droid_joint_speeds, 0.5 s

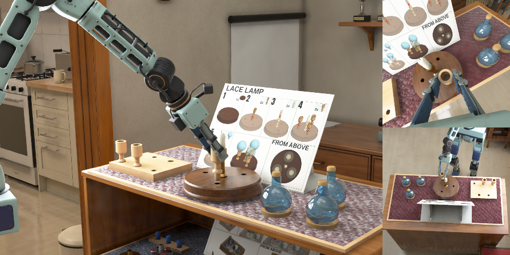R joints -9 26 -19 109 51 16 127, 652 -48 144, 59 1 -81, 3 -100 0, 34. Torso joints 430. Camera -153 -1380 546, 47 86 -21, 87 -48 -2

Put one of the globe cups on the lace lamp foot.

[0.08, 0.03, 0.11, 0.02, 0.09, -0.07, -0.10, 0.83, 0.000]
